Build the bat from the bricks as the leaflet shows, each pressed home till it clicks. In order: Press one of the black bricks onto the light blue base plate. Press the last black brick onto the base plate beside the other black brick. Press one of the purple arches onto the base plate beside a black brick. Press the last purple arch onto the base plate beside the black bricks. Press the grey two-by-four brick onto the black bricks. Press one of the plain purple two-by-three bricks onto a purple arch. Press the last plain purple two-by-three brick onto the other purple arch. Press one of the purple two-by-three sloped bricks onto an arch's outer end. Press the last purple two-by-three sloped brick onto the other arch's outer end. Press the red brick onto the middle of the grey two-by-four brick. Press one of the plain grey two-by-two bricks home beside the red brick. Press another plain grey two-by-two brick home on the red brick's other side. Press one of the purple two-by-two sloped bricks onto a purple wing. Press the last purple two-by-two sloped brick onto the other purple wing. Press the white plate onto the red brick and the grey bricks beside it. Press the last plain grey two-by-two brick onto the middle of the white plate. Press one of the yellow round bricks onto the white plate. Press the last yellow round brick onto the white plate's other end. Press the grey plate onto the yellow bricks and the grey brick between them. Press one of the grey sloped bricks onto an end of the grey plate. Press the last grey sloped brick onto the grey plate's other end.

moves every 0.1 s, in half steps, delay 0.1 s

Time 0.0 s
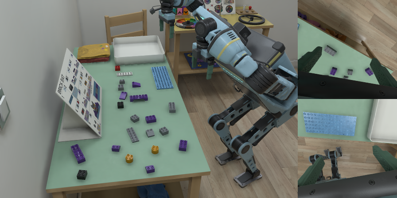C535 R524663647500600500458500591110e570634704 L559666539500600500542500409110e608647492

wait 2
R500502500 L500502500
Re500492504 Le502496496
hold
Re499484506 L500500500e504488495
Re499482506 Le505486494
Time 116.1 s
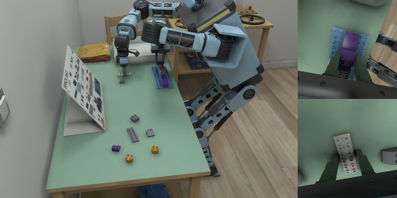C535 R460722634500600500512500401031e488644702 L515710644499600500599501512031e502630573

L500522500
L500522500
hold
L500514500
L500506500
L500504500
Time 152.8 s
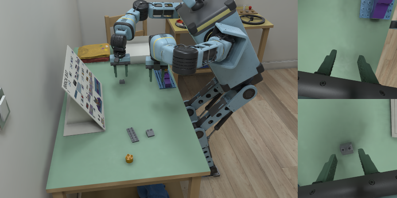C535 R458713612500600499401500488049e487638681 L507696567499600501600501496048e533629497

L463512375500512500500
L465516376498512499500
L463514375497512501500
L463514375497512501500e554512480
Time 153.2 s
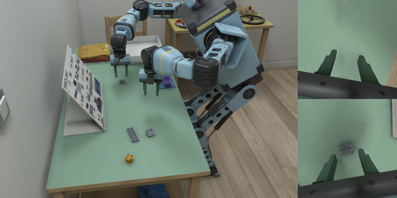C535 R458712612500600499401500488049e487638680 L500699540500600501599500487048e551635485

L465514376500512500500e546510483
L464514378500512500500e532510489
L463516375497514501500e519508494
L463514375497514501500
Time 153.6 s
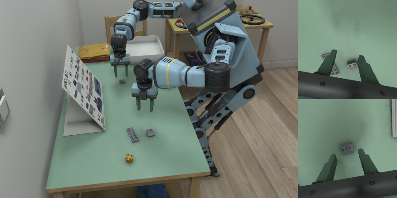C535 R458712612500600499401500488049e487638681 L492702513500600501598500478048e562638481

L463514375499512502500
L463514375499512502500
L461514379497512501500
L459514380497512501500
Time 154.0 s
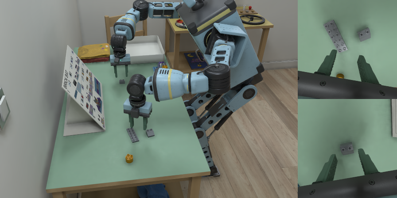C535 R458712612500600499401500488049e487638680 L485705485500600501595501469048e562640481

L461514385497514501500e445502517
L466516401499514502500e445502522
L473516420499512502500
L481520453497508501500
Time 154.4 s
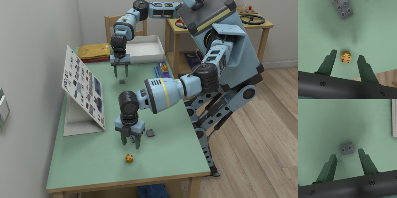C535 R458712612500600499401500488049e487638680 L478709462499600501592501460048e552641484

L489522481497506501500
L493514496
hold
hold
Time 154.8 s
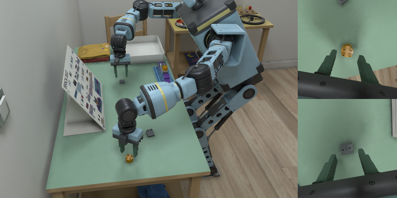C535 R458712612500600499401500488049e487638680 L476712457499600500590501457048e546643487

hold
hold
R500518500 L499518502500494500500
R500536500 L500536500500488500500
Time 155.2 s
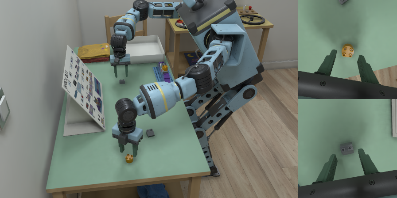C535 R458713612500600499401500488049e487638680 L476713457499600500591501458048e546644487

R501540503 L500540500501488498500
R499532502 L500532500500492500500
R500522500 L500522500
R500516500 L500514500
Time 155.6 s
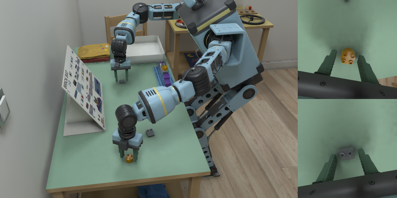C535 R458720612500600499401500488049e487642680 L476720457500600500593500464048e544646488

hold
hold
hold
R500500500500502500460 L500500500500500500460
R500500500500502500460 L500500500500500500460
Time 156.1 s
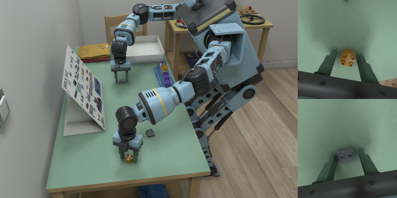C535 R458722612500600499401500488049e487643680 L476721457499600500593501464048e544647488

R500500500500500500460 L500500500500500500460
R502500501500498500469 L500500500500500500469
R500496500 L500498500
R500480500e500482500 L502482501
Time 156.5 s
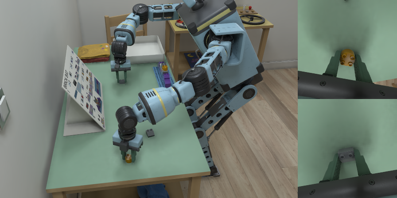C535 R458722612500600499401500489031e487643680 L476721457499600500593501464030e544647488

R502458501e500468504 L503460504500498500500
R505420507e502450519 L506432519500494500500
R509392513500498500500e504440529 L511416541500492500500
R511388514 L518436573500492500500
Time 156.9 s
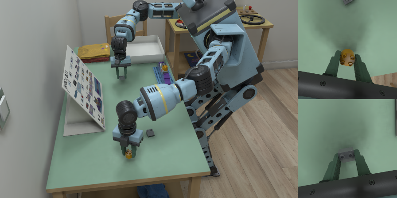C535 R459712612500600499401500488031e487637682 L477713459499600500594501466030e548643486

R511404514501496498500 L526470597501492498500
R506424510e507456508 L529486614501492498500
R504448506 L531488624503490499500
R503472504 L531488627503490499500e522492491
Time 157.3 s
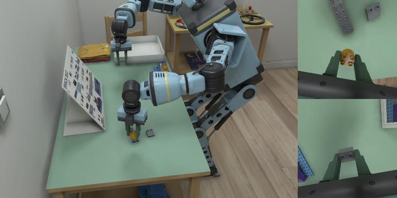C535 R461691615500600499401500486031e488626687 L481703478499600499596501472030e558639482

R499490502 L531488627503490499500e511490496
Re501498498 L531488629501492498500e497490501
L531488629501492498500e487490505
L531488631503490499500e476490508
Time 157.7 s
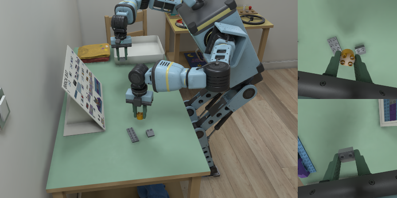C535 R461687616501600499401500486031e489623687 L488701505499600499598501478030e561637481

L531486633502490501500e462488515
L531488631501490498500e450482520
L531488629501492498500e440478526
L530486630503492499500e432478534
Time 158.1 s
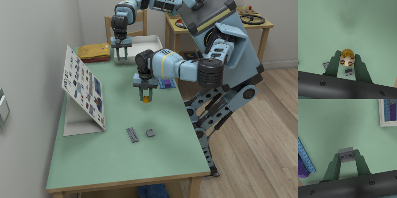C535 R461687616500600499401500486031e489623687 L495698533499600499599501486030e554634484

R500500500 L532486629503490499500e425476544
L532488629500490500500e415476556
L529488628500492500500e411474568
L529488628503492499500e413470582
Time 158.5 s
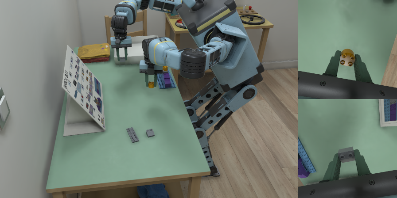C535 R461687616500600499401500486031e489623687 L501694561499600499600501493030e537629494

L531490629503490499500e415470596
L532486629502490501500
L531486627500490500500
L531486627501490498500
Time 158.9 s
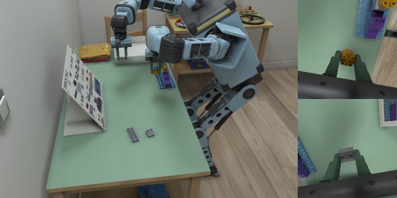C535 R461687616500600499401500486031e489623687 L508692589498600499600502499030e518623514

L530486626503490499500e451478623
L529486623502490501500e464476627
L530486621502492501500e475482628
L527504604500492500500
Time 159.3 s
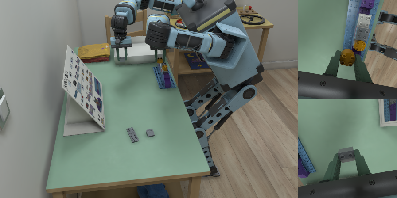C535 R461687616501600499401500486031e489623687 L514689616499600499600501507030e507618541

L519532579500490500500
L509552545502492501500
L503556517
L499546502502498501500
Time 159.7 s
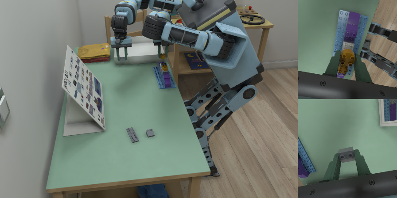C535 R461687616500600499401500486031e489623687 L519694634499600499599501513030e504620561

L501530498
L501516498
hold
hold
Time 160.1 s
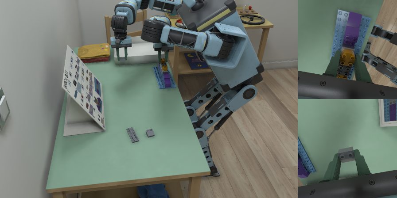C535 R461687616500600499401500486031e489623687 L519701634499600499599502514030e503624562

L499502497501500498500
L499504493
L499504493
L499504497
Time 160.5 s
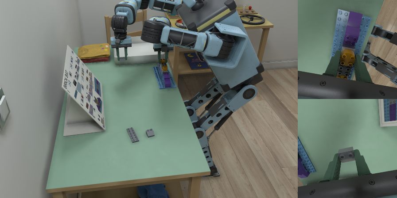C535 R461687616500600499401500486031e489623687 L519702633499600500599501514030e503625561

L500504500
L500504500
L500504500
hold
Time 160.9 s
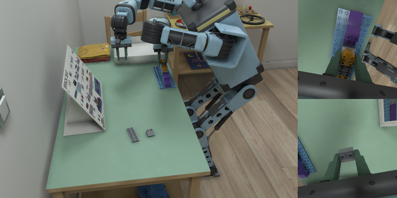C535 R461687616500600499401500486031e489623687 L519703633499600500599501514030e502625561

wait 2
L501500498
L501502498500502500500
hold
L500504500
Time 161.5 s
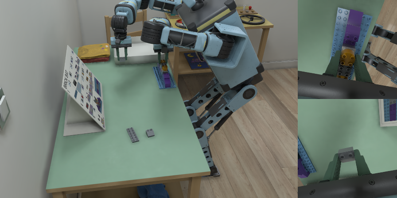C535 R461687616500600499401500486031e489623687 L519703633499600500599501514030e502625561

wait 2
L501508498
L501514498
L501518498
L501520498
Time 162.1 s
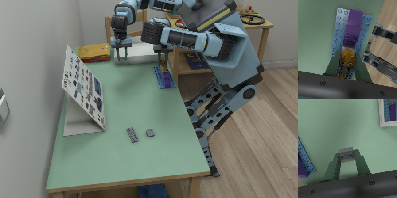C535 R461687616500600499401500486031e489623687 L519704633499600500599501513030e502626561

L501522498
hold
L501514498
L501506498
L501504498
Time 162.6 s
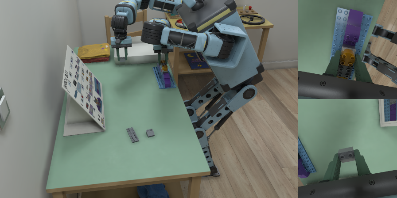C535 R461687616500600499401500486031e489623687 L519704633499600500599501513030e502626561

hold
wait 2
L501502498498500499518
hold
L500504500500500500500
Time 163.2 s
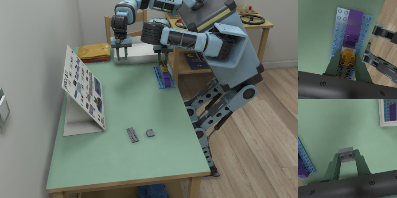C535 R461687616500600499401500486031e489623687 L519704633500600500599501514037e502626561

hold
L500496500
L500474500e505478498
L500450500
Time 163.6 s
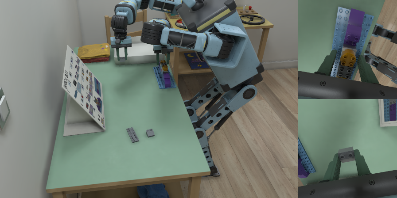C535 R461687616500600499401500486031e489623687 L519704633500600500599500514048e502626561

L500440496500498500500
L496444480
L483462443500496500500
L471484404
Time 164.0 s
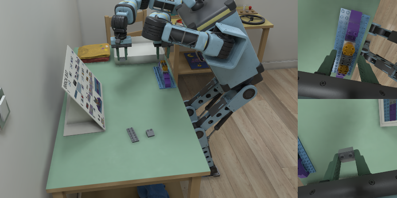C535 R461687616500600499401500486031e489623687 L519692631499600500599501514048e504619557

L465502385500496500500
L463512384500494500500e532508380
L463516384e542512382
L464516382498496499500e551514387
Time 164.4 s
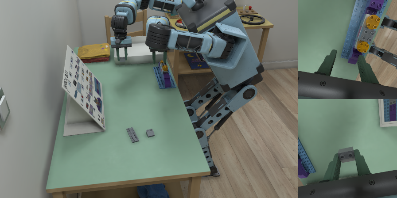C535 R461687616500600499401500486031e489623687 L512692608499600500598501518048e509620533

L463516380498494499500
L462516381
L462518381500496500500
L463518380498494499500
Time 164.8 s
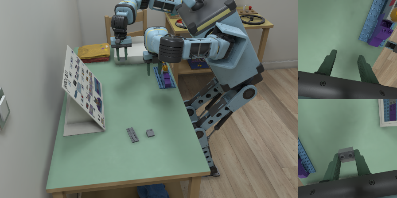C535 R461687616500600499401500486031e489623687 L504695583499600500598500521048e522624509

L465516380497494501500e575518430
L465514380499496502500e573516442
L463514380500496500500e569522449
L462516381498496499500e556522463
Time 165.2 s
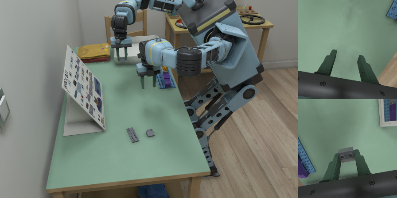C535 R461687616500600499401500486031e489623687 L496698556499600500597501525048e538630493

L461516383498496499500e547518472
L463514384499494502500e542512478
L464514382499494502500
L464514382499496502500
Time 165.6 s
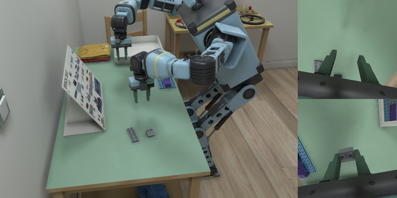C535 R461687616500600499401500486031e489623687 L487702527500600500596500529048e552634485

L463514384500496500500
L464516387500494500500
L472522408
L480530432497496501500
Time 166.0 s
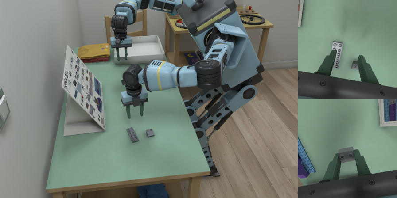C535 R461687616500600499401500486031e489623687 L480706502500600501595500532048e554638484

L486530464497496501500
L495526488
L498516499
hold
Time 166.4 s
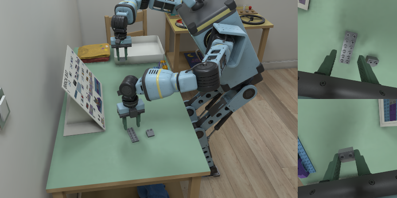C535 R461687616500600499401500486031e489623687 L478711496500600500594500534048e552639484

hold
hold
L500518500e495496502
L500534500
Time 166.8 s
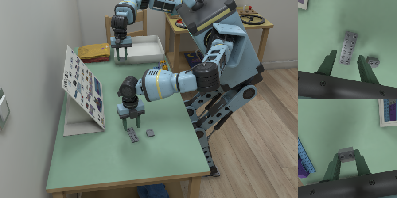C535 R461687616500600499401500486031e489623687 L478712496499600500594501534048e552640484

L500538500500498500500
L500532500
L500524500
L500516500
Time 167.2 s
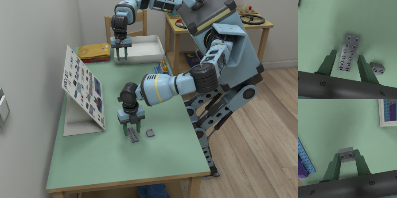C535 R461687616500600499401500486031e489623687 L478720496500600500594500535048e551641485

L500510500
L500508500
hold
hold
